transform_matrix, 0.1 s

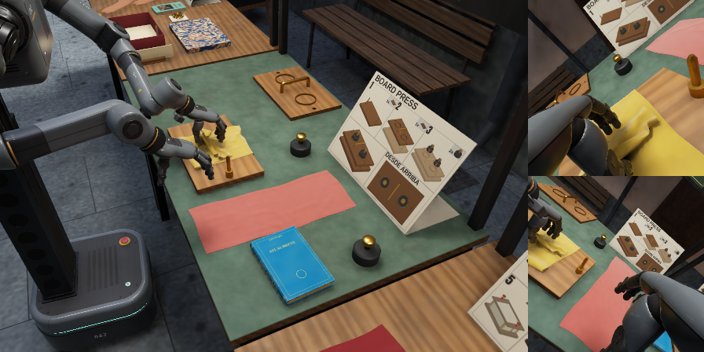R 420 -419 183, 0 -1 -100, 99 14 0, 96, tips 16 -12 122, 29 106 123, 6 107 125, -18 107 121. L 536 -121 63, 1 0 -100, -99 -13 -1, 51, tips 17 -14 123, 27 -81 125, 6 -82 124, -16 -81 121. Base. Camera 377 -1291 899, 21 73 -65, 96 -29 -1
right matrix: -0.142 0.990 0.002 0.420 0.990 0.142 -0.006 -0.419 -0.007 0.001 -1.000 0.183; gripper: 0.096; thumb: 0.016 -0.012 0.122; index: 0.029 0.106 0.123; middle: 0.006 0.107 0.125; ring: -0.018 0.107 0.121
left matrix: 0.126 -0.992 0.012 0.536 -0.992 -0.126 0.002 -0.121 0.000 -0.012 -1.000 0.063; gripper: 0.051; thumb: 0.017 -0.014 0.123; index: 0.027 -0.081 0.125; middle: 0.006 -0.082 0.124; ring: -0.016 -0.081 0.121
base: 0.000 0.000 0.000

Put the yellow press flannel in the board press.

right matrix: -0.142 0.990 0.002 0.420 0.990 0.142 -0.006 -0.420 -0.007 0.001 -1.000 0.183; thumb: 0.017 -0.012 0.121; middle: 0.006 0.107 0.124; ring: -0.018 0.106 0.121
left matrix: 0.126 -0.992 0.017 0.534 -0.992 -0.126 0.004 -0.123 -0.002 -0.017 -1.000 0.051; gripper: 0.046; thumb: 0.017 -0.015 0.123; index: 0.027 -0.080 0.125; middle: 0.006 -0.081 0.124; ring: -0.016 -0.080 0.121
base: 0.000 0.000 -0.001
